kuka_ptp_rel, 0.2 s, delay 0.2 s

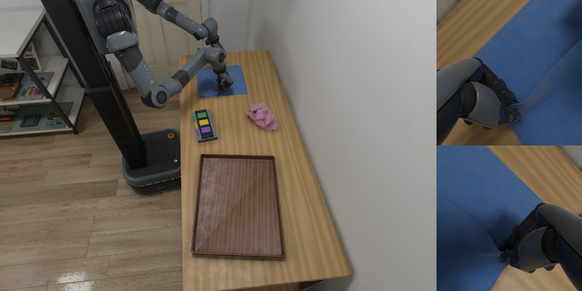R joints 10 22 -37 102 14 -83 45, 473 -113 40, -37 5 -93, 93 -3 -37, 0, tips 17 43 124, 24 54 126, 6 48 125, -14 43 56. L joints 28 36 -55 99 34 -72 43, 500 95 38, -37 6 -93, -89 25 37, 0, tips 17 -37 125, 24 -52 125, 6 -50 126, -14 -43 56. Torso joints 766. Base. Camera 209 -1118 953, 14 57 -81, 97 -25 -1

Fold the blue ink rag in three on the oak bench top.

R: PTP_REL {A1 0.15, A2 -0.02, A3 0.06, A4 -0.26, A5 0.10, A6 0.12, A7 -0.09}
R: GRIP(0.3)
L: PTP_REL {A1 0.06, A2 -0.09, A3 -0.01, A4 -0.35, A5 0.04, A6 0.20, A7 -0.15}
